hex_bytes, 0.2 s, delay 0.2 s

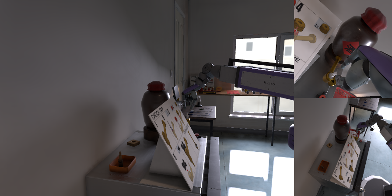R 227 251 1172, 0 100 -3, -96 1 29, 6, tips 15 31 122, 15 68 123, 7 35 81, -8 30 74, -18 31 67. Base. Camera 1324, 0 16 99, 100 2 0

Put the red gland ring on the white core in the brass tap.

800800800800800800DF97FE7B580B8078528067FA82A855800800800800800800800800800
